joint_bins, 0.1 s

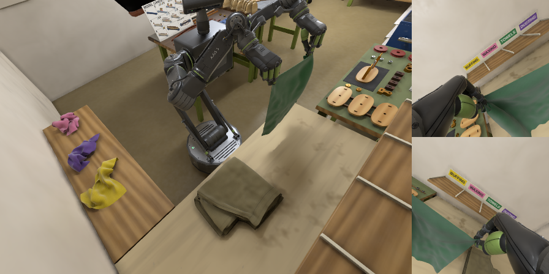R joints 101 32 -55 101 59 -103 58, 524 -123 422, 25 6 -97, 97 -1 25, 0, tips 14 41 125, 21 50 126, 6 45 63, -10 43 56, -22 42 51. L joints 127 38 -90 101 77 -80 66, 528 121 421, 26 -7 -96, -97 0 -26, 0, tips 9 -42 124, 21 -48 125, 6 -45 63, -10 -42 56, -22 -42 51. Torso joints 380. Base. Camera 814 -642 864, -50 35 -79, 67 74 -10

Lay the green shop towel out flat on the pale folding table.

129 127 128 127 128 128 128 0 128 128 128 128 128 128 128 128 128 128 128 128 128 128 128 125 131 129 130 127 131 132 0 128 128 128 128 128 128 128 128 128 128 128 128 128 128 128 128 128 128 128
